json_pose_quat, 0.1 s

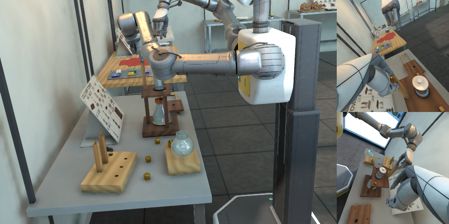R 462 -479 464, 0 0 -100, 45 89 0, 18, tips 15 27 134, 17 75 135, 7 47 80, -11 44 71. L 577 -265 387, -17 -6 -98, -8 100 -4, 6, tips 16 -35 133, 17 -65 135, 7 -49 68, -11 -46 60. Base. Camera 455 1425 727, 1 -94 -35, -100 2 -7
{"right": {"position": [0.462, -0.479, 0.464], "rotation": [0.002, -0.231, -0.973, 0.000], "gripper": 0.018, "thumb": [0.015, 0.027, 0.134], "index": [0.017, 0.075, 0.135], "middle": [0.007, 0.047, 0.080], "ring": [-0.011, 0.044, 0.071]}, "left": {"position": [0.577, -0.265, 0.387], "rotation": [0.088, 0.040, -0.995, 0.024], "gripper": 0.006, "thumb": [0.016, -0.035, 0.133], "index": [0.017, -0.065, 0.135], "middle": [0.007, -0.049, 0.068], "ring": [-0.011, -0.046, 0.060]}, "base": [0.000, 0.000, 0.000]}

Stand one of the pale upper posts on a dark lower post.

{"right": {"position": [0.462, -0.478, 0.464], "thumb": [0.014, 0.027, 0.134], "index": [0.016, 0.075, 0.135], "ring": [-0.011, 0.043, 0.071]}, "left": {"position": [0.577, -0.264, 0.381], "rotation": [0.088, 0.052, -0.994, 0.025], "gripper": 0.000, "thumb": [0.018, -0.061, 0.123], "index": [0.022, -0.040, 0.124], "middle": [0.007, -0.048, 0.068]}}
